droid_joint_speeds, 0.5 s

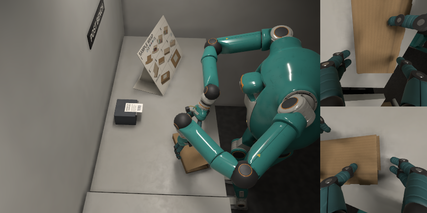R joints 84 17 -80 98 -126 72 -12, 403 145 51, 32 28 -90, 43 -89 -12, 75, tips 0 -47 145, 12 46 147, -12 46 147. L joints 53 67 -46 104 -89 96 -108, 387 281 73, -22 -11 -97, -87 -43 24, 107, tips 0 63 146, 12 -62 147, -12 -61 147. Torso joints 485. Base. Camera 421 989 1141, 11 -66 -74, -99 -17 1

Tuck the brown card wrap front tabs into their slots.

[-0.03, 0.00, 0.00, 0.00, -0.02, -0.04, 0.02, 0.39, 0.000, -0.001, 0.002, 0.000, 0.000, 0.000, 0.000, 0.000, 0.000, -0.01, -0.12, -0.06, -0.22, 0.05, 0.02, -0.13, 0.09, 0.000, 0.004, 0.000, 0.000, -0.004, 0.000, 0.000, -0.003, 0.000, 0.000, 0.000, 0.000, 0.000]
